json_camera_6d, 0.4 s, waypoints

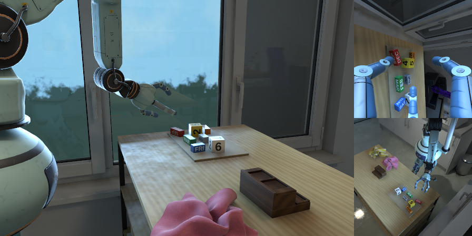R -43 -41 1076, 66 31 68, 72 -53 -45, 92, tips 0 -54 147, 46 27 147, -46 27 147. Base. Camera 352, 0 -97 -24
{"arm": {"position": [-0.043, -0.041, 1.076], "rotation": [-0.224, -0.785, 0.578, 0.717, -0.534, -0.447], "gripper": 0.092, "thumb": [0.000, -0.054, 0.147], "index": [0.046, 0.027, 0.147], "middle": [-0.046, 0.027, 0.147]}, "base": [0.000, 0.000, 0.000]}

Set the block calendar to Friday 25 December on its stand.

{"arm": {"position": [-0.027, 0.001, 1.119], "rotation": [-0.143, -0.944, 0.298, 0.609, -0.321, -0.725], "gripper": 0.092, "thumb": [0.000, -0.054, 0.147], "index": [0.047, 0.027, 0.147], "middle": [-0.047, 0.027, 0.147]}, "base": [0.000, 0.000, 0.000]}
